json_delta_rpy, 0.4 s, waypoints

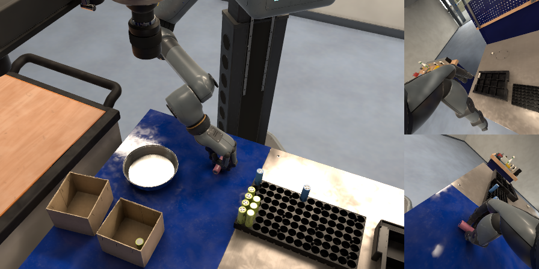R 357 -322 18, 0 0 -100, 70 71 0, 12, tips 17 32 123, 25 61 125, 6 61 124, -13 40 65. L 606 -1 479, 0 0 -100, -100 0 0, 96, tips 17 13 122, 29 -106 123, 6 -107 125, -18 -107 121. Camera 993 -623 841, -65 25 -71, 35 94 1

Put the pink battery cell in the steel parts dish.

{"right": {"position": {"x": 0.8, "y": 0.6, "z": 8.9}, "rotation": {"roll": 0.1, "pitch": -0.1, "yaw": -0.6}, "grip": 0.00, "thumb": {"thumb_x": 3.0, "thumb_y": 24.0, "thumb_z": -8.7}, "index": {"index_x": -1.0, "index_y": -13.0, "index_z": -5.0}, "middle": {"middle_x": 0.0, "middle_y": -12.0, "middle_z": -5.0}, "ring": {"ring_x": 0.0, "ring_y": 0.0, "ring_z": -4.6}}, "left": {"position": {"x": -0.1, "y": 0.1, "z": 0.1}}}
